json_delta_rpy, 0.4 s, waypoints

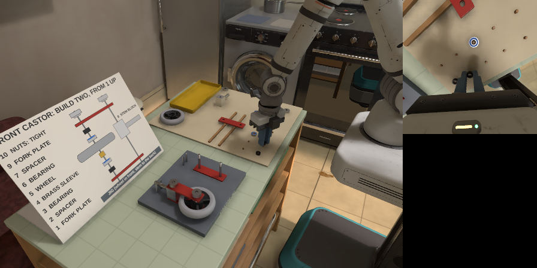R 393 200 833, 0 0 -100, -40 -91 0, 14. Camera 87 975 1453, 48 -65 -59, -81 -59 -1

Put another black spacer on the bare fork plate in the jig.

{"arm": {"position": {"x": 6.2, "y": 39.0, "z": 71.3}, "rotation": {"roll": 0.1, "pitch": -0.1, "yaw": 11.0}, "grip": 0.06}}
